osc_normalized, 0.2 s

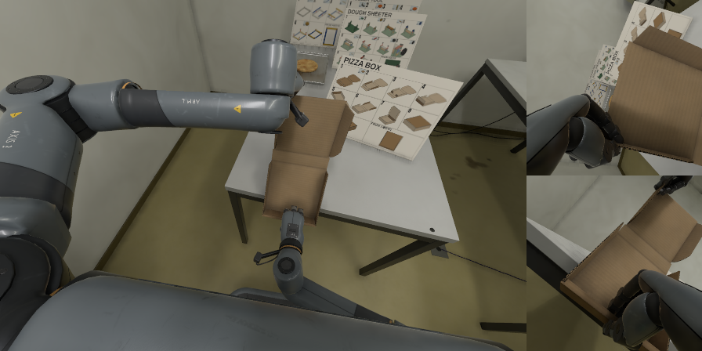R 419 -36 701, 57 -6 -82, 82 -3 57, 5, tips 17 34 124, 24 55 125, 6 56 125, -13 54 121. L 586 40 1036, 34 33 -88, -85 52 -14, 0, tips 13 -43 122, 24 -50 123, 6 -45 63, -14 -43 56. Base. Camera 121 11 1361, 57 9 -82, 15 -99 0

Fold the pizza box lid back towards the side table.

[-0.019, 0.002, 0.060, 0.021, 0.194, 0.002, 1.00, 0.000, 0.000, 0.000, 0.000, 0.000, 0.000, 0.000, 0.000, 0.000, 0.000, 0.000, 0.000, 0.063, -0.008, -0.094, -0.008, -0.073, 0.002, 1.00, 0.010, 0.000, 0.000, 0.000, 0.000, 0.000, 0.000, 0.000, 0.000, 0.000, 0.000, 0.000, 0.000, 0.000, 0.000]
